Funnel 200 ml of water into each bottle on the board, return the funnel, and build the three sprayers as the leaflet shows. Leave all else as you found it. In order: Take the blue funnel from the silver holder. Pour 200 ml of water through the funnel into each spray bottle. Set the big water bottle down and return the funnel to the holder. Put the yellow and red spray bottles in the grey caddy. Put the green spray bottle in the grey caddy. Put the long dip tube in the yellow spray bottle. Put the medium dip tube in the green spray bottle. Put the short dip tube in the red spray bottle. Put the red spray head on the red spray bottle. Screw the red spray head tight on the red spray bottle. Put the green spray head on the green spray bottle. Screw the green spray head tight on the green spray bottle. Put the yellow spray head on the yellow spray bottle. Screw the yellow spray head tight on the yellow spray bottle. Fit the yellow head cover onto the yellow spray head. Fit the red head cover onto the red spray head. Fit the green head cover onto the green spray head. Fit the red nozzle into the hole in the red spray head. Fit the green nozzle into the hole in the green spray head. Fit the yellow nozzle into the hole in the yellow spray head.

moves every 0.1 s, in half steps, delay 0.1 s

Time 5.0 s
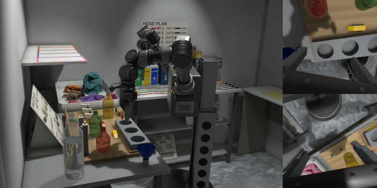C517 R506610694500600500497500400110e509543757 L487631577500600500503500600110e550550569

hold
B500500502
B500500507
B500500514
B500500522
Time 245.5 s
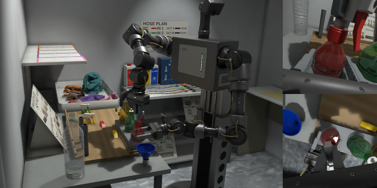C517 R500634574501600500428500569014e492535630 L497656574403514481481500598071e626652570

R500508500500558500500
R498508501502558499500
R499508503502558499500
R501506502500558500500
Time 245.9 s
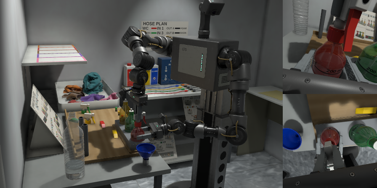C517 R500634574501600500461500592014e490538630 L497656574403514481481500598071e626651570

R501506502500558500500
R499506503502558499500
R499506503502558499500
R501506502502558499500
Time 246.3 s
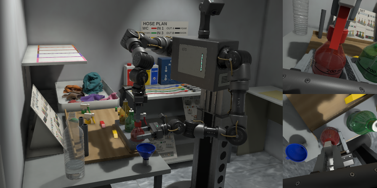C517 R500634574501600500500500600014e489542631 L497656574403514481481500598071e626651570

R501508502502558499500
R499506503502558499500
R499506503502558499500
R499506503502560499500
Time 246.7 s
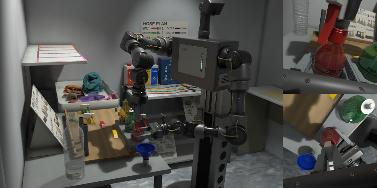C517 R500634574500600499539500592014e487545631 L497656574403514481481500598071e626651570

R499508503502560499500
R499506503502558499500
R501506502502558499500
R501506502502558499500
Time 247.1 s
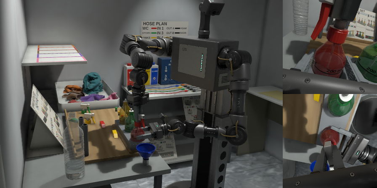C517 R500634574500600499572500569014e487548631 L497656574403514481481500598071e626651570

R501508502502558499500
R499508503501558497500
R501506502501558497500
R501506502502558499500
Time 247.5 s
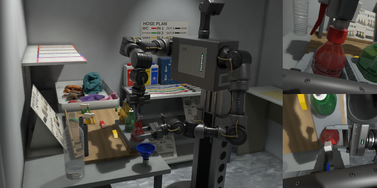C517 R500634574500600499595500530014e486552631 L497656574403514481481500598071e626651570

R501506502502558499500
R501508502501558497500
R501506502501558497500
R501506502501558497500
